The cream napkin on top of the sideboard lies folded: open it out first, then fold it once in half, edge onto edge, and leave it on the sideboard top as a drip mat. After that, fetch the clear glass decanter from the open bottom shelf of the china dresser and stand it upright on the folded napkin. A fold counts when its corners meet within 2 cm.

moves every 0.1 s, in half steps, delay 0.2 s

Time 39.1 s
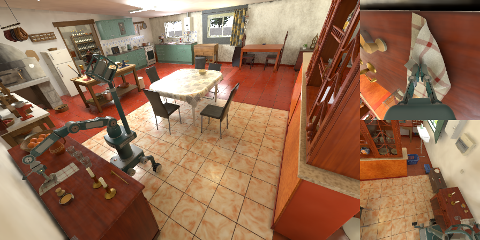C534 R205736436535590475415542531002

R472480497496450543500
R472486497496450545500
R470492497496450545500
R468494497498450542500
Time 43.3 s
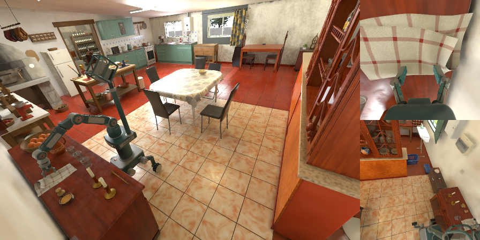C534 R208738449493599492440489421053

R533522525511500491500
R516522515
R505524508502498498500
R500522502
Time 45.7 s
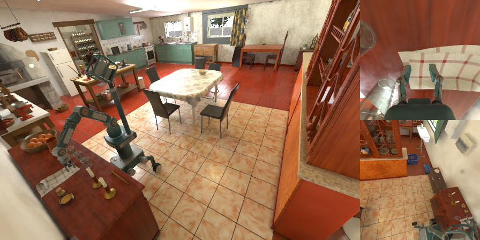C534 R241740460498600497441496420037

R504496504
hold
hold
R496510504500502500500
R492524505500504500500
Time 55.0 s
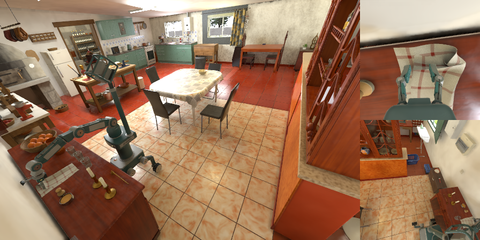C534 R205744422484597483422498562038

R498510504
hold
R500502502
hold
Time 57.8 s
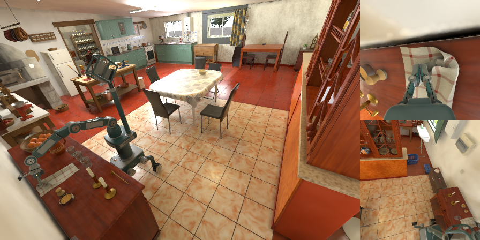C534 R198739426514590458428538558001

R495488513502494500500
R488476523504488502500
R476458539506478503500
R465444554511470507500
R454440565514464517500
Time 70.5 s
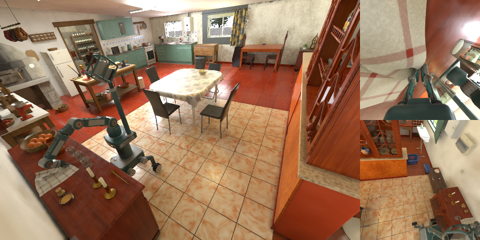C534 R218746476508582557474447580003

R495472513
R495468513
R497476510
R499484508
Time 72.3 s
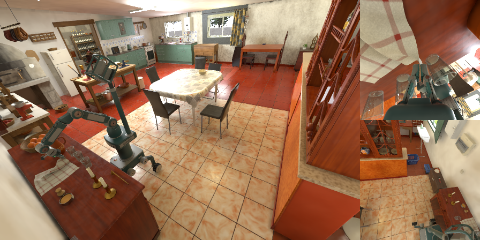C534 R204732490508593536449473582002

R463524536487482487500
R471530529491484489500
R475530527491486489500
R482520520493490493500
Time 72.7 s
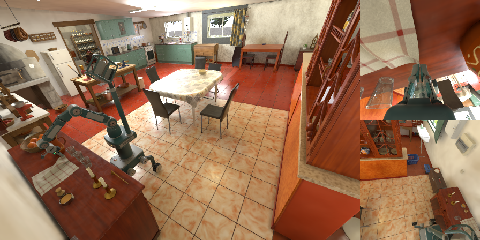C534 R194738500513596524433491574001

R487512513496494496500
R495504507498496498500
hold
hold
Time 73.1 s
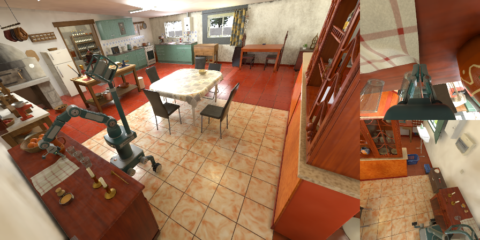C534 R191742502516597521429496570001

hold
hold
R502498502
hold
R502496502
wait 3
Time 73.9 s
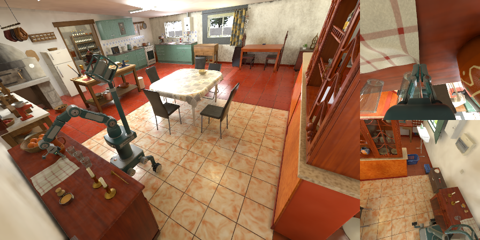C534 R191742502516597521429496570001

R500506502
R500514504
R498516504
R498514504500500500507
hold
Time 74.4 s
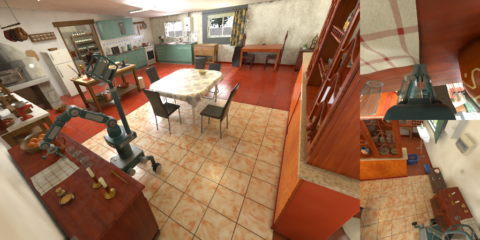C534 R191744503516597521429496570001

R500500504
hold
R498496502498500500511
R498496502
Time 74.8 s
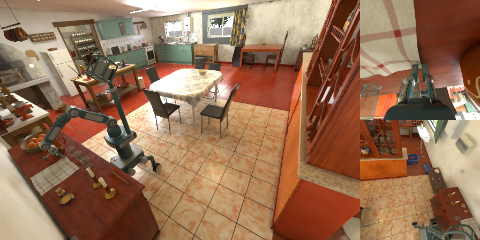C534 R191746503516596521429496570007

R498496504500500500510
hold
R498494502
R500490502
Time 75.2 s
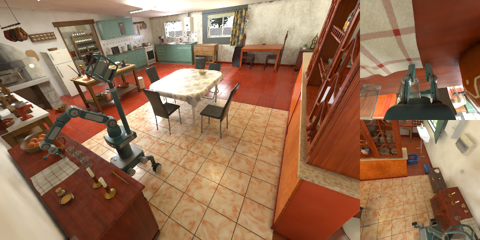C534 R191745503516597521429497570023

R500482502
R498466504
R497452508
R495452509
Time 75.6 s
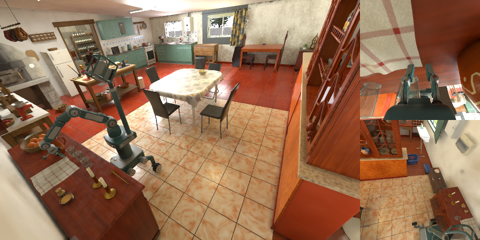C534 R190743503516597521429497570023

R494462505500500500503
R489478493496500502500
R483490476492498505506
R473494450489496507500
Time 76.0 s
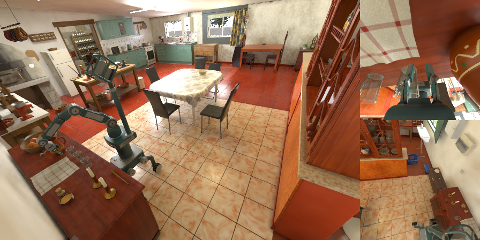C534 R189734504516597520429497570026

R461494430483494510504
R454494420479494512500
R449496415477494514503
R443500415476494517500
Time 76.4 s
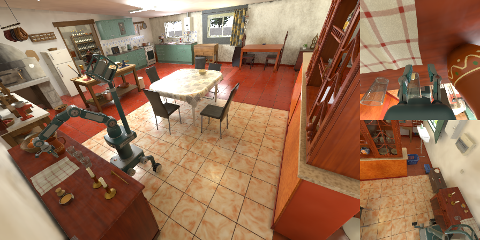C534 R182733492509599511427499568034

R439506418476494517500
R435510418478494516500
R433514418478492516500
R436514422478492516500
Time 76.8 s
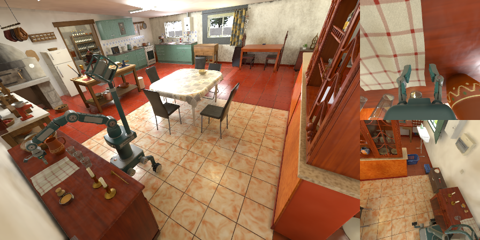C534 R169735474498600495424501565037

R443510431480494516500
R459506450483496512500
R473504469489498507500
R486500485
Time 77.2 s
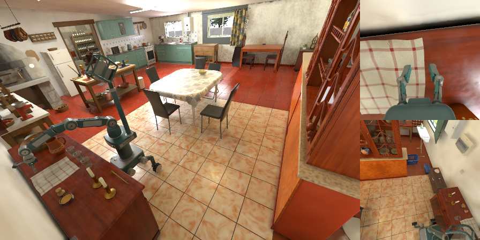C534 R156738458487597481420502560037

hold
R500496500
hold
hold
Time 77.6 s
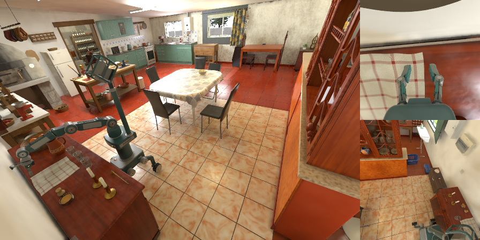C534 R153739455485596477420502560037

R502510500498500502500
R502524498496500504500
R504534498496500504500
R504534500496500504500
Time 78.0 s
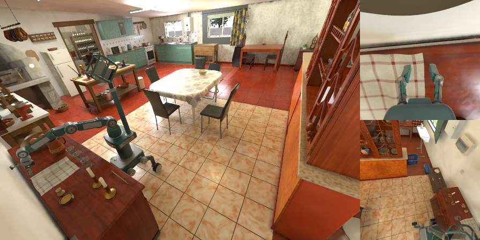C534 R153740455485596477420502560037

R502526500
R500514502
hold
hold
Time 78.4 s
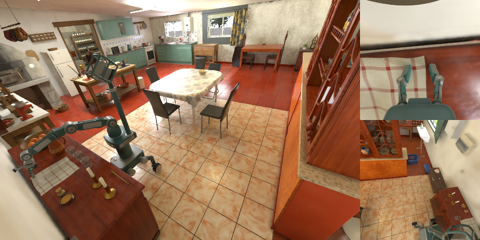C534 R153747454482595475420501560037

hold
R504500502500500500494
R506500499500500498488
R506500497
R506500497500498498490
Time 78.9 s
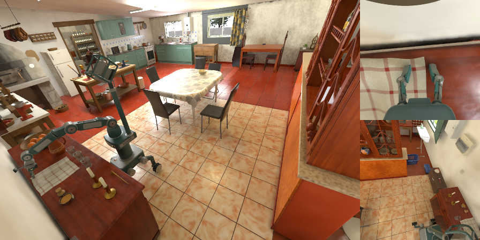C534 R154747454482595474420501560032

R508500497498498498490
R508500499498500498490
R506502499500500500505
R504502500500500500509
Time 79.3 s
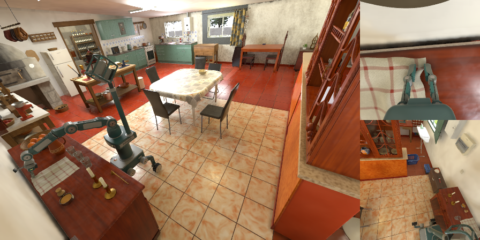C534 R155747453483595473420502559015

R502502502
hold
hold
hold
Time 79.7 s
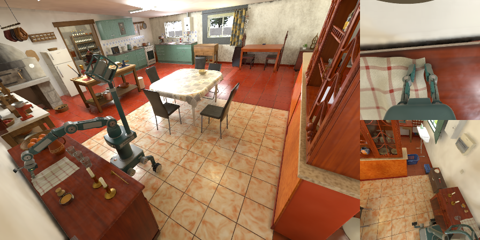C534 R155747453483595473420502560019

hold
R504502502500500496506
R506502499497500494512
R506504497
R506504497
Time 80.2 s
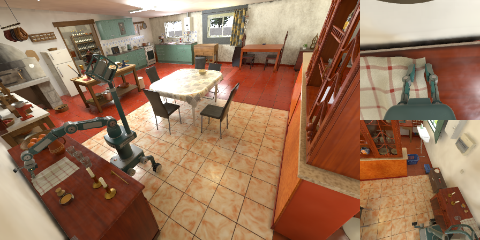C534 R156747452485595472420505559031

R506502499504500504500
R504502500507500507494
R506500499505500506500
R508500499502500502491
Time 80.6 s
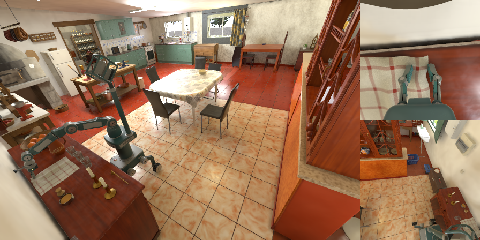C534 R156747452482595475420501560030

R506500499
R506500499500500500497
hold
hold
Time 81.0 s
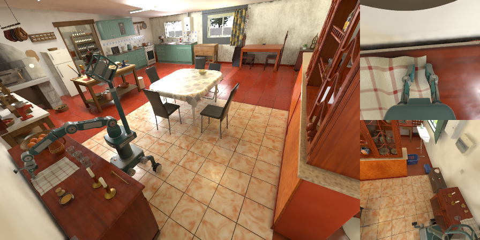C534 R157747451481595475420499560019

hold
R506502499500500500490
R508502499500500500490
R506502499
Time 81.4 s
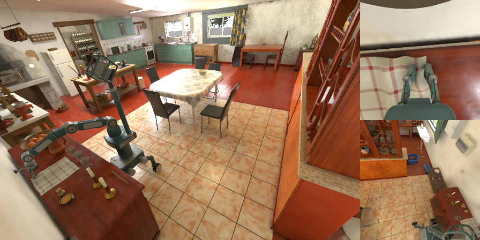C534 R158747451481595475420499560014

hold
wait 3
R502490502
R502478504502500500516
R503462510502500498500
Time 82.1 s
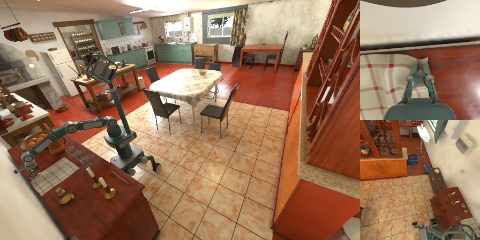C534 R158747451481595475420499560009

R502456520503500494530
R503464526505500491500
R503476526507500493500
R502486518
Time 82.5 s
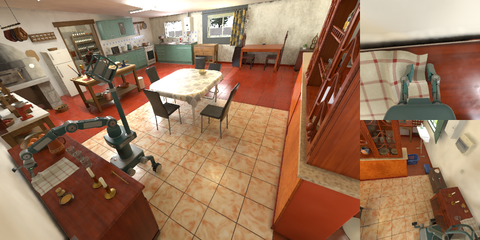C534 R159741452483596477420500560036

R501494508502500498500
hold
hold
R504510504504500498500
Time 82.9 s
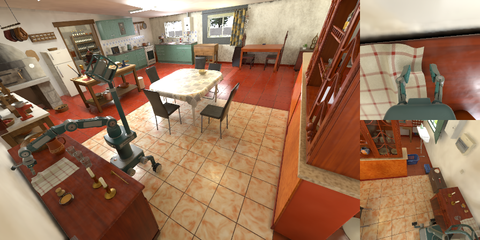C534 R159738456486597480420501559039

R509526505506500497500
R509536507508500495500
R509536507508500495500
R506530503
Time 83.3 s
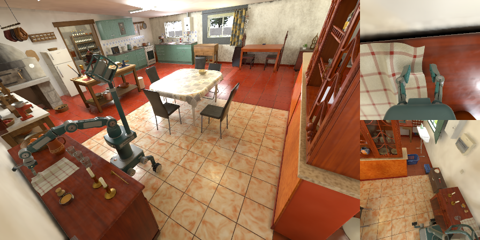C534 R160742456488598483420500559039

R502516502
R500506502
hold
hold
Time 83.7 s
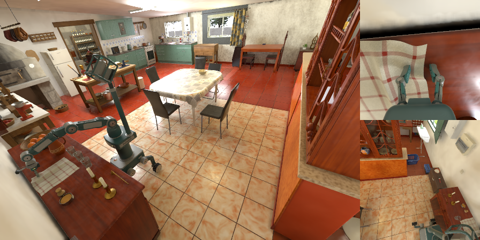C534 R161748457490598486420500559039

R504500502500500500492
R506498499500500500486
R508498497
R506500499502500502491
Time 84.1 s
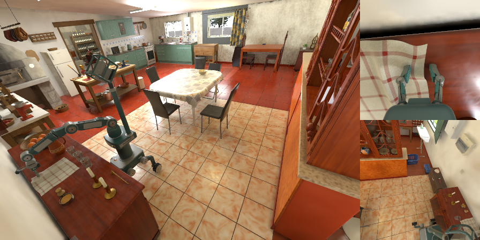C534 R161748456490598485420501559035

R506500499
R506500499500500502497
R506500499500500500500
hold
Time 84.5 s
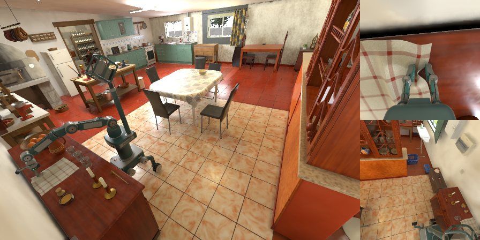C534 R162747456489598486420500560018

hold
R502500504491500507500
R505500506483500514491
R509500505485500512491
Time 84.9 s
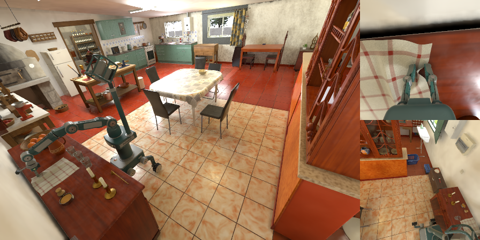C534 R163747455488598483420500560018

R510500501492500505494
R512500497498500504495
R514500495503500506495
hold
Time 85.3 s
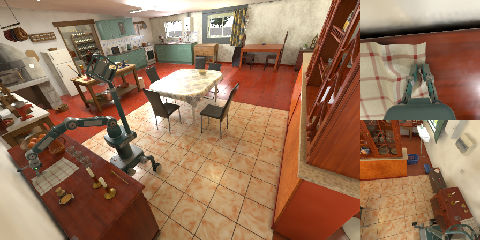C534 R164747455482596477420499560002

R504498500
R502492502
R504484500
R504474500
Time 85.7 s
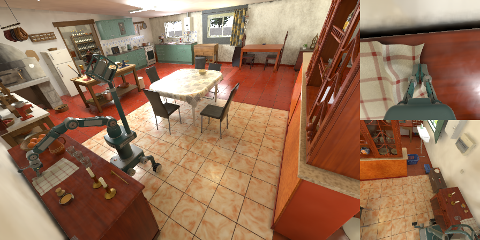C534 R166747455480596478420497560002

R506466497
R506468499
R504478500
hold
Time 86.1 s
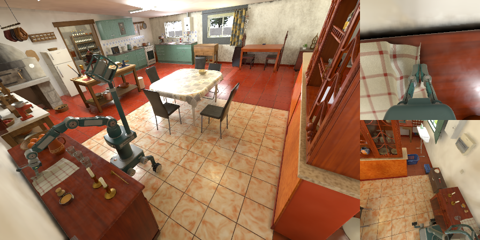C534 R167741454480595478420497560002

R500494502
hold
hold
hold
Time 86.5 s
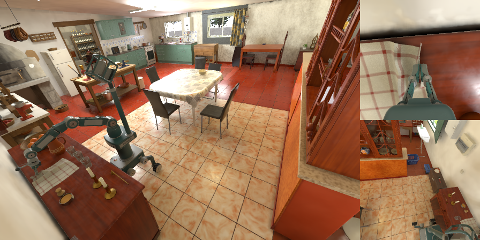C534 R167740454480595478420497560002

R502482502504502504500
R506464501509504509500
R516440494513508511500
R525426489515514511500
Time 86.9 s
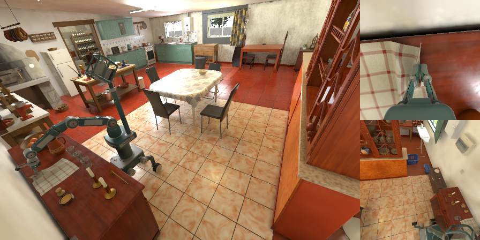C534 R167738454478596481420494560002

R548428477509522505500
R567440467500528496500
R578460456491530487500
R581478450484530484500
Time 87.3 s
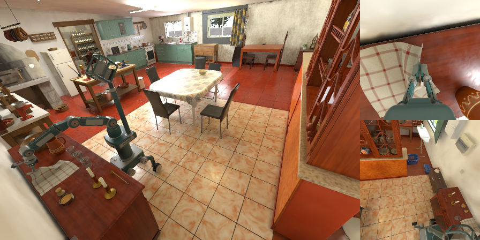C534 R175724450472595491429486569002

R581500444480524482500
R579514442476516480500
R565526449478508482500
R552530459480500486500
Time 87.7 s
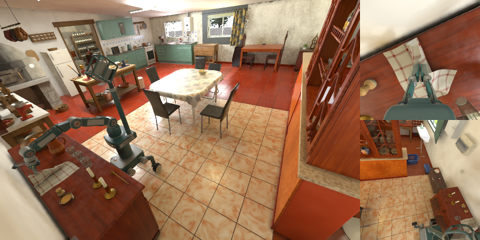C534 R194722436482597482445505583002

R539534466485492489500
R529536473489488491500
R524538477491486493500
R522536478491486495500
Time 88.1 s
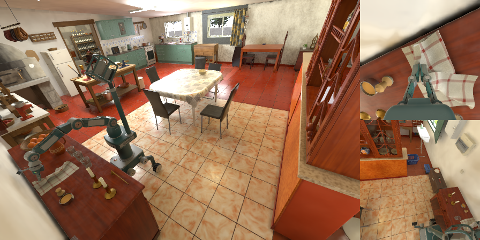C534 R203729428490595472443518581002

R522534478491486495500
R520532480493486495500
R516524484495490494500
R511512491496494496500
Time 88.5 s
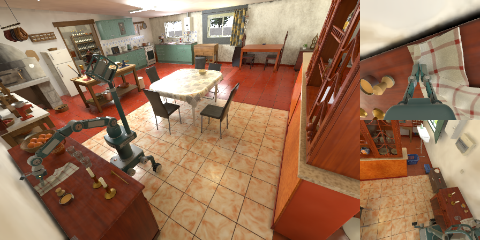C534 R208739422498594466436525572002

R506504497
hold
hold
R498496504
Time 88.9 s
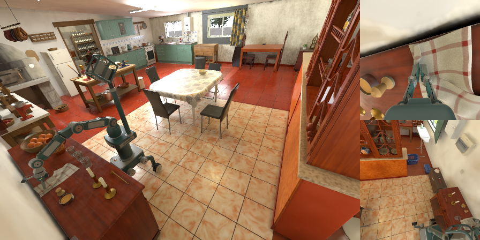C534 R209741420501593464434528570002

hold
hold
hold
R498496504
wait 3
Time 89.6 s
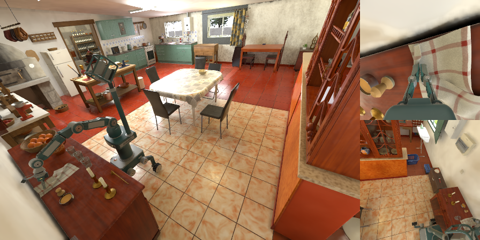C534 R209741420501593464434528570002

R502500500502496504500
R504506498505492510500
R508514495510488515500
R507516493512484521500
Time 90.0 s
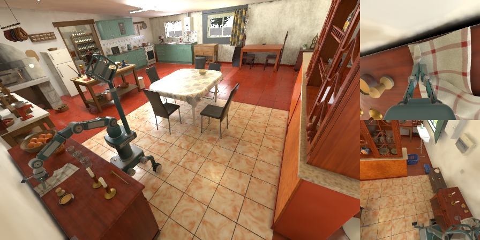C534 R210742420499594466431524569002

R507516493510486519500
R506510495507490511506
R502504500505496506500
R498500502
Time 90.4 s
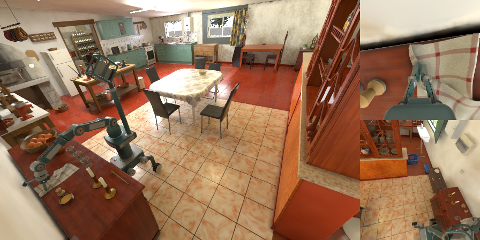C534 R211745418490596473423510563003

R498496504
R498496504500500500512
R498494504
R498496504498500500511
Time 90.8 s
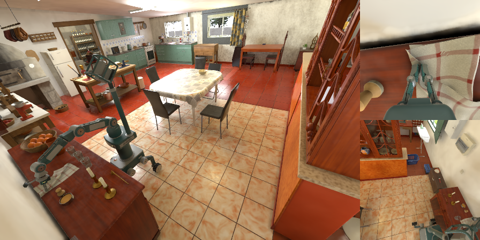C534 R211746418489596474422509563012

R498494504
hold
R502490500
R508482497
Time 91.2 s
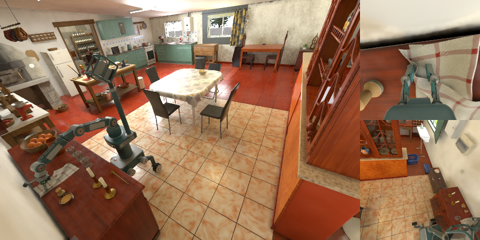C534 R211745418489596473422509562023

R508464497
R504446500
R498442504
R495452509502498500503
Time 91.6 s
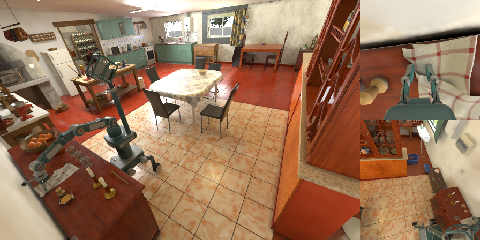C534 R212739417489596473422509563023

R492470519504492502500
R487486533506484501507
R480490556510470503500
R470488579517458504505
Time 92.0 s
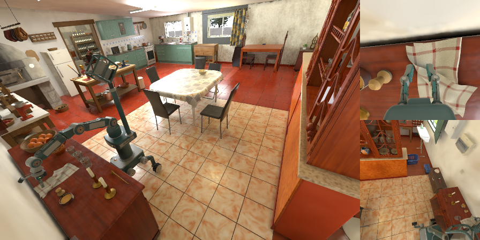C534 R210732421490596475419507558031

R467488592519452504500
R464496598520448502500
R466504600520444500500
R468512598520444500500
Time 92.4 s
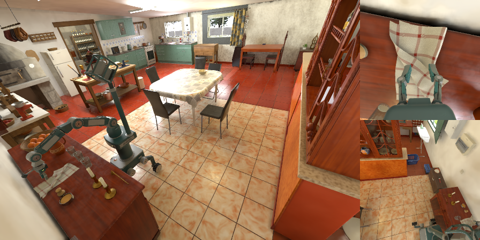C534 R205731437494598483405500532035

R468514596518448498500
R471514587516452498500
R479510567512464497500
R488506541508478497500
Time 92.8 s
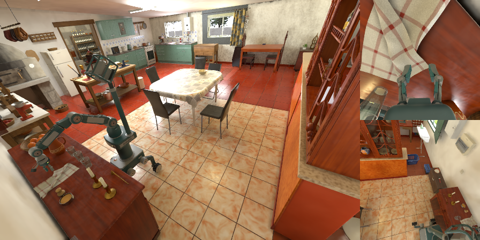C534 R197734459500600496401499487035

R494502521504490500500
hold
hold
R500498502
